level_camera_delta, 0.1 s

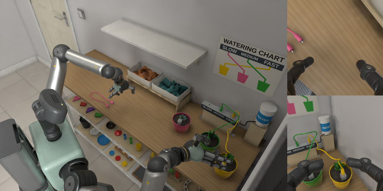R 277 814 561, 88 23 41, 42 0 -91, 36, tips 0 -28 129, 23 103 129, 0 26 131, -23 102 129. L -146 963 1074, 13 93 35, 99 -13 0, 79, tips 0 49 145, 23 -102 129, 0 -48 147, -23 -102 129. Base. Camera 1107, -2 68 74, 100 3 0

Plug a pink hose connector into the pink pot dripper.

R500500500500500500501t500499500i500500500m500500500r500500500 L488503511494485501503t500501500i500500500m500499500r500500500 B500500500
